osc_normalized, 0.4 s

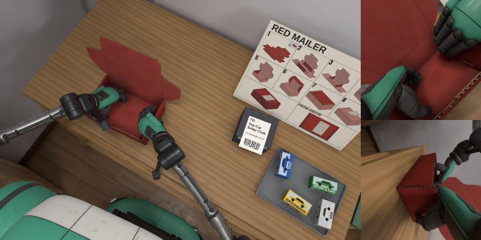R 473 134 33, 69 9 -72, -3 99 10, 21, tips 14 34 122, 21 71 125, 4 67 125, -13 66 122, -27 68 110. L 453 288 17, 1 0 -100, -98 22 0, 68, tips 13 -4 124, 20 -89 125, 4 -86 124, -13 -87 121, -27 -90 109. Base. Camera 200 -77 960, 31 13 -94, 43 -90 2

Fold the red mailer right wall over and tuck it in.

[0.000, 0.000, 0.000, 0.000, 0.000, 0.000, 0.92, 0.007, 0.033, -0.013, 0.001, -0.023, -0.003, 0.001, -0.015, -0.004, 0.000, -0.006, 0.000, 0.000, 0.000, 0.000, 0.000, 0.000, 0.000, 0.000, 0.000, 0.000, -0.34, 0.000, 0.007, 0.001, 0.000, 0.000, 0.000, 0.000, 0.000, 0.000, 0.000, 0.000, 0.000, 0.000, 0.000, 0.000, 0.000, 0.000, 0.000]
